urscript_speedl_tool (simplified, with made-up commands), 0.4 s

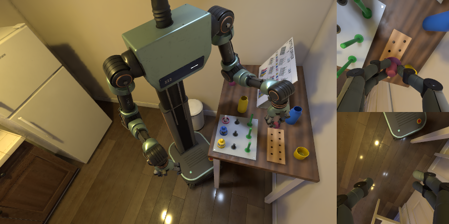R -191 835 267, -1 100 0, 99 1 16, 72, tips 0 -45 146, 12 44 146, -12 44 146. L 379 805 470, 16 99 -5, 99 -15 6, 11, tips 0 15 145, 12 -11 146, -12 -15 147. Base. Camera 994, -18 77 61, 97 23 0

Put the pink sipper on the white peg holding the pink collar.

right: speedl(in_tool([0.000, -0.021, 0.003, -0.02, 0.00, 0.00]), a=5)
right: rq_move(108)
right: set_thumb([0.000, 0.000, 0.000])
right: set_index([0.000, 0.000, 0.000])
right: set_middle([0.000, 0.000, 0.000])
left: speedl(in_tool([-0.003, -0.019, -0.011, -0.02, 0.00, 0.00]), a=5)
left: rq_move(255)
left: set_thumb([0.000, 0.000, 0.000])
left: set_index([0.000, 0.000, 0.000])
left: set_middle([0.000, 0.000, 0.000])
set_base([-0.069, -0.158, -0.005])
